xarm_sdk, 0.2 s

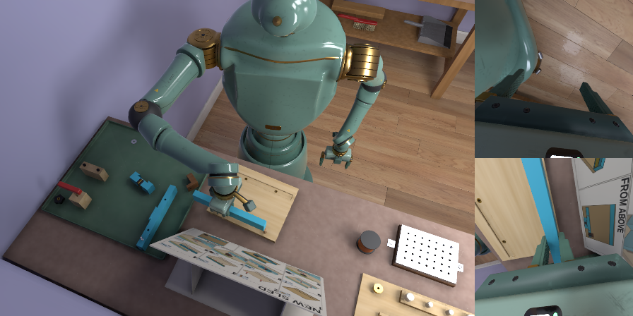R 536 -97 905, 0 0 -100, 96 -28 0, 19. L 21 302 416, 0 0 -100, 0 100 0, 110. Base. Camera 946 33 1871, -52 -12 -85, -17 99 -3
right.set_servo_cartesian([535.9, -96.6, 905.5, -179.9, -0.2, 73.8])
right.set_gripper_position(148)
left.set_servo_cartesian([21.2, 301.9, 416.1, 180.0, -0.1, -180.0])
left.set_gripper_position(850)
base.move(0.0, 0.0, 0.0)

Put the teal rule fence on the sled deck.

right.set_servo_cartesian([541.7, -71.7, 900.9, -179.8, -0.2, 73.9])
right.set_gripper_position(0)
left.set_servo_cartesian([21.3, 302.0, 416.0, 180.0, -0.1, -180.0])
base.move(0.0, -0.1, 0.0)
